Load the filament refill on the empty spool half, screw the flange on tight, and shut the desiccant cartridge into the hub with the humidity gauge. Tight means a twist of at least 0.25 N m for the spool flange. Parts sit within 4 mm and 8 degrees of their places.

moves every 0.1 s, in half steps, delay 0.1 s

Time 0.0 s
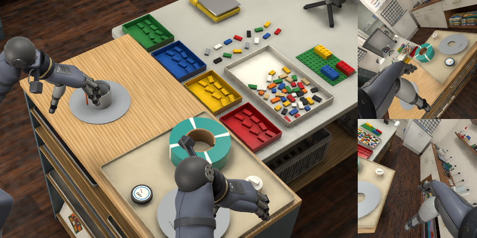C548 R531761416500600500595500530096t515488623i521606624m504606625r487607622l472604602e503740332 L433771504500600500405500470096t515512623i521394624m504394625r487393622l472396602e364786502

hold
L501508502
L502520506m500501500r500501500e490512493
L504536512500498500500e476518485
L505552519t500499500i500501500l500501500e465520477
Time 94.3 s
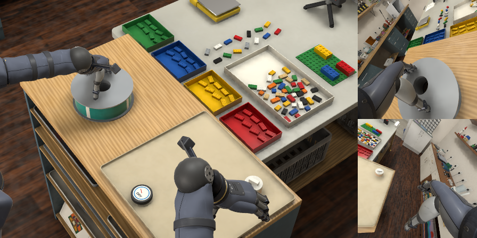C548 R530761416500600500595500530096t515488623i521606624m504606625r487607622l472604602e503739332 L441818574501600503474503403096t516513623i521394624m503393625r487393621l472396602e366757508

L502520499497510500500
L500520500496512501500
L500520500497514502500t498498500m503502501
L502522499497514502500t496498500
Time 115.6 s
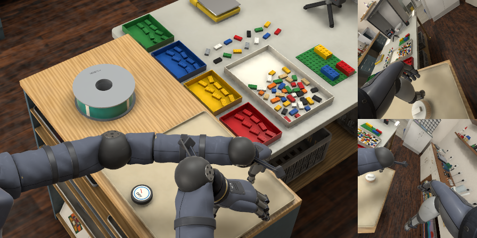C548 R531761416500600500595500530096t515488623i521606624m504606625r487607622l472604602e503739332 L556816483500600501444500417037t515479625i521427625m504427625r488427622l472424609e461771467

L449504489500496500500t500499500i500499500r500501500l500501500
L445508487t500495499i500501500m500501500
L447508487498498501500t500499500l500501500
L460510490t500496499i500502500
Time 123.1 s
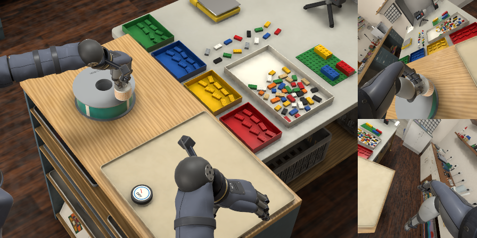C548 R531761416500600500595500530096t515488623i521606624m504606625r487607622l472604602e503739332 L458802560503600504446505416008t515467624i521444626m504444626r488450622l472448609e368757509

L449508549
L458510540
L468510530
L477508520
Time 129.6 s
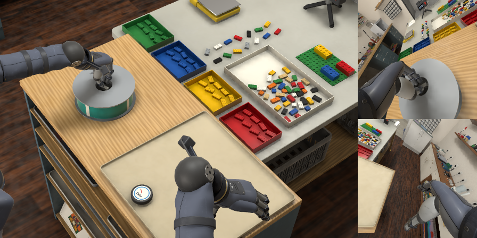C548 R531761416500600500595500530096t515488623i521606624m504606625r487607622l472604602e503740332 L443817575501600504446504416009t515467624i521444625m504442625r488448621l472445609e364756508

Lr500491500
Lr500492500l501493500
hold
hold
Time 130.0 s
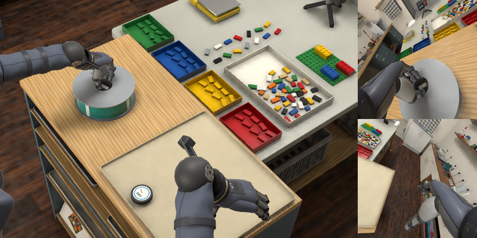C548 R531761416500600500595500530096t515488623i521606624m504606625r487607622l472604602e503740332 L443817575501600504446504416031t516476624i521430625m504431625r488434622l472431609e364756508

hold
hold
L499494498t499501500i500499500m500499500r500499500l500499500
L499484496t499503500i500497500m500496500r500497500l500496500
L502474493
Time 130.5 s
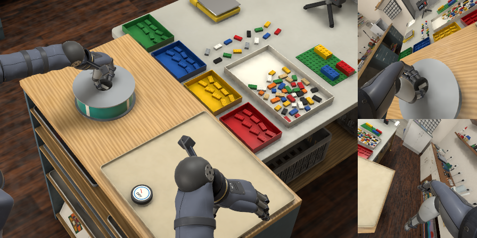C548 R531761416500600500595500530096t515488623i521606624m504606625r487607622l472604602e503740332 L443817575501600504446504416032t515477624i521430625m504430625r488429621l473428610e364756508

L504472489t500504500i500496500m500496500r500496500l500496500
L507480480500498500500
L510488467498494501500t500504500i500496500m500496500r500496500l500496500
L518492451498492501500
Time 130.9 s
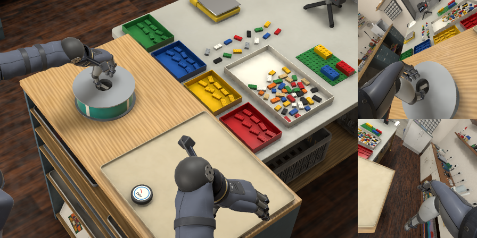C548 R531761416500600500595500530096t515488623i521606624m504606625r487607622l472604602e503740332 L444812572501600504446504416040t515481624i521425625m504425625r488425622l473423610e362754507

L523490437498492501500t500504500i500497500m500496500r500496500l500496500
L529490422497492500500t500504500i500496500m500496500r500496500l500496500
L535492410496492501500t500504500
L538498405497492502500t500505500i500495500m500496500r500496500l500496500
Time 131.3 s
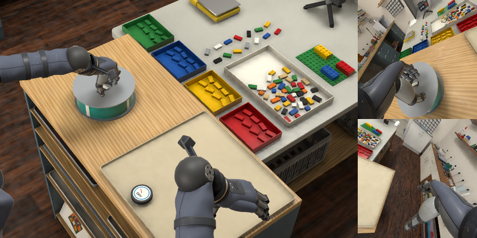C548 R531761416500600500595500530096t515488623i521606624m504606625r487607622l472604602e503740332 L449810559501600503452503413049t515485624i521421625m504421625r488420622l473418610e361753507

L538502405497492502500
L536504409497492500500t501505500i500495500m500495500r500495500l500497500
L533502412497490500500i500497500m500497500l500497500
L530500411498490501500t500504500i500497500m500496500r500496500l500496499
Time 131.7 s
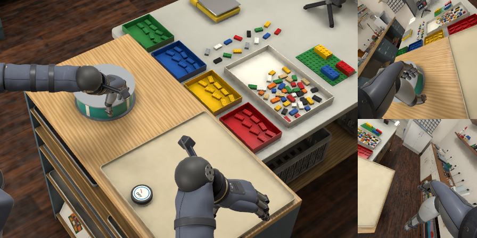C548 R531761416500600500595500530096t515488623i521606624m504606625r487607622l472604602e503740332 L457810539500600501457501410059t515490624i521416626m504416625r488416622l472414610e365756508

L529502410498490501500i500497500r500497500e543520510
L531506408498490501500t500503500i500497500m500497500r500497500l500497499
L531510408498492501500t500503500i500497500m500497500r500497500
L527516411498492501500t500503500i500497500m500497500r500497500l500498499e560530507
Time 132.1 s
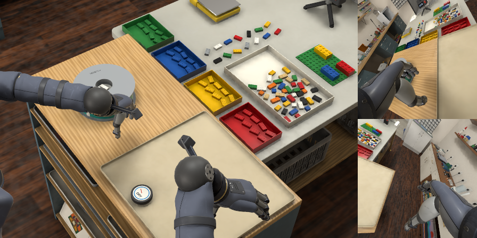C548 R531761416500600500595500530096t515488623i521606624m504606625r487607622l472604602e503739332 L463811520500600501465501406067t515494624i521412626m504412625r488412622l472409609e374761510

L527518414500490500500t500503500i500497500m500497500r500497500l500498499
L527518417500490500500t500503500i500497500m500497500
L524524416498490501500t500503500i500497500m500497500r500497500l500498499
L525522421500490500500
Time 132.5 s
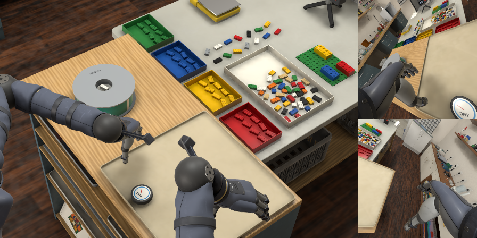C548 R531761416500600500595500530096t515488623i521606624m504606625r487607622l472604602e503739332 L469814501500600500471500404074t515498624i521408626m504408625r488408622l472407608e388768511

L524522426500492500500t500502500m500498500r500498500e573534487
L521526436500492500500l501500500
L518528448501492502500
L514528459501494502500
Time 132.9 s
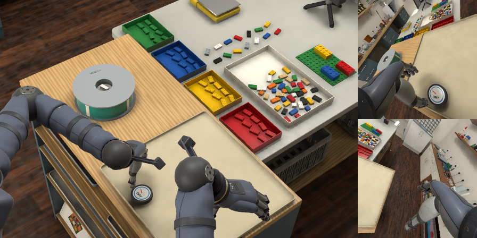C548 R531761416500600500595500530096t515488623i521606624m504606625r487607622l472604602e503739332 L474819486500600501478501402079t515500624i521407626m504406625r488406622l472406607e403776508

L511526469502496499500i500499500
L509520478e523508490
L506512485500498500500
hold
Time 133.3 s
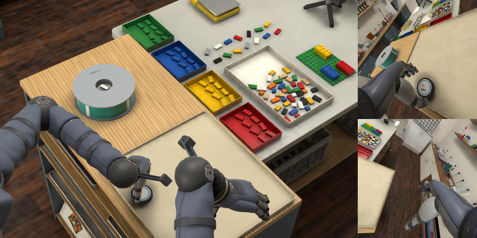C548 R531761416500600500595500530096t515488623i521606624m504606625r487607622l472604602e503739332 L477825479500600502481502402080t515501624i521406626m504406625r488406622l473406607e411781505

hold
L500500500
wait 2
L501504502
L500508503t500499500i500501500m500501500r500501500l500501501
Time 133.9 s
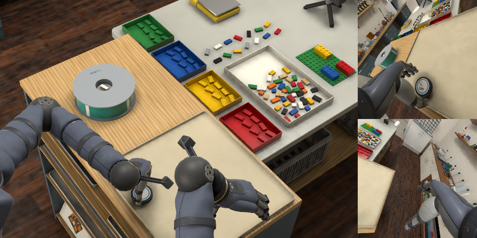C548 R531761416500600500595500530096t515488623i521606624m504606625r487607622l472604602e503739332 L477826478500600502482502402080t515501624i521406626m504406625r488406622l473406607e412781505

L498514504
L498518504t500498500i500502500m500502500l499500500
L500522503r500501500
L498524501r500501500
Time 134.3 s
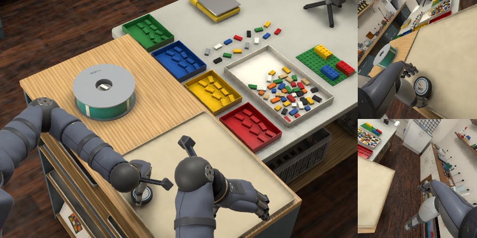C548 R531761416500600500595500530096t515488623i521606624m504606625r487607622l472604602e503739332 L477829478500600502482502402077t515499624i521407626m504407625r488406622l473407608e411782505

L499518498i500501500m500501500r500501500l500501500e502500499
L500512497l500500501
hold
L500502500
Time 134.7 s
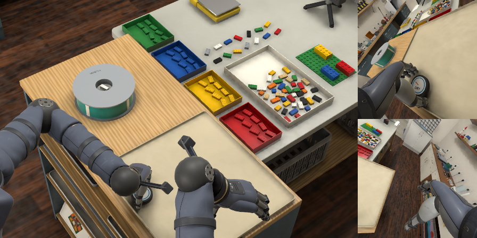C548 R531761416500600500595500530096t515488623i521606624m504606625r487607622l472604602e503739332 L477832478500600502482502402075t515499624i521408626m504408625r488407622l472406607e411782505

Lt500494500i500503500m500504500r500504500l500503501
Lt500493500i500504500m500505500r500505500l500505501
Lt500494500i500504500m500505500r500505500l500505501
Lt500494500i500504500m500505500r500505500l500502500
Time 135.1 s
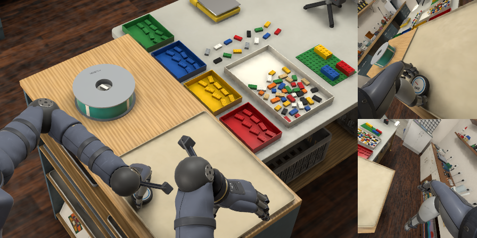C548 R531761416500600500595500530096t515488623i521606624m504606625r487607622l472604602e503739332 L477832478500600502482502402066t515493624i521411626m504412625r488411622l473414610e411782504

Lt500495500i500504500m500505500r500505500l499499499
Lt500495500i500504500m500505500r500505500l499497498
Lt500495500i500504500m500505500r500505500l499497498
Lt500501500i500504500m499500500r500505500l499497498
